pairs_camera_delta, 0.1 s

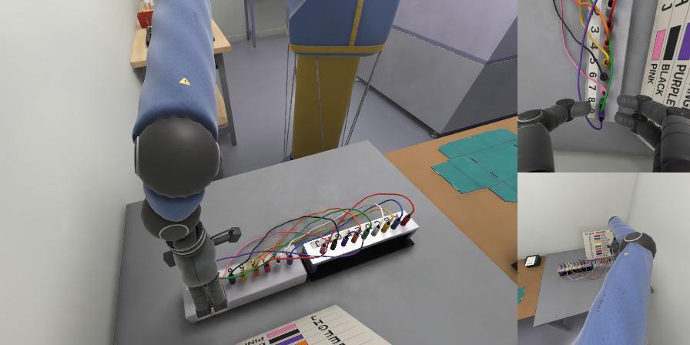R -105 232 509, 5 68 73, 32 68 -66, 36, tips 0 -30 159, 15 29 160, -15 28 160. Base. Camera 652, -5 -68 -73

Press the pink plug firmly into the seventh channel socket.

position x=-5 y=-13 z=-14 rotation rx=+0.3 ry=+0.0 rz=+0.0 grip=+1 thumb thumb_x=+0 thumb_y=+0 thumb_z=+0 index index_x=+0 index_y=+1 index_z=+0 middle middle_x=+0 middle_y=+1 middle_z=+0 | base forward=+0 left=+0 turn_left=+0.0
